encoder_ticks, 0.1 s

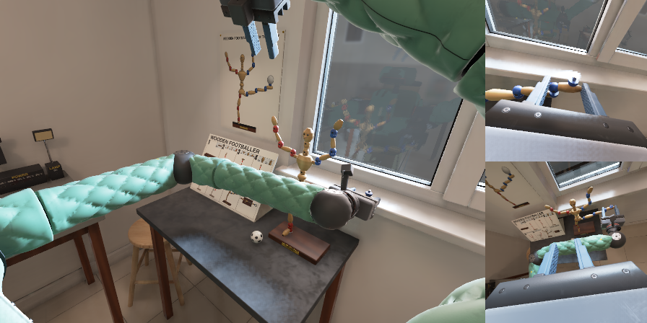R joints 128 37 -71 106 -82 97 -110, 624 -74 647, 61 19 -77, 12 -98 -15, 32. L joints 90 5 -85 93 14 -86 83, 884 -252 277, 97 -5 -23, -6 -100 -1, 58. Torso joints 470. Camera 216 -413 630, 66 64 -39, 70 -72 2
3500,2471,1238,3254,1112,3154,800,32,3075,2110,1084,3103,2206,1074,2992,58,470

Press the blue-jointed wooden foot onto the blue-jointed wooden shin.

3500,2470,1238,3253,1112,3154,800,32,3076,2109,1084,3101,2208,1071,2991,48,470
